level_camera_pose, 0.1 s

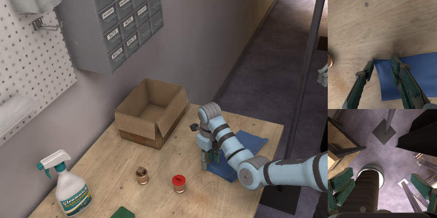R 611 801 1067, 0 100 0, 95 0 30, 120. L 75 925 797, -2 100 -2, 74 3 67, 40. Camera 1855, -6 64 77, 99 10 0
R653700517500600500595500530120 L519731449498600498574503567040

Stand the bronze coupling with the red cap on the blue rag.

L517730448497600499574503567047
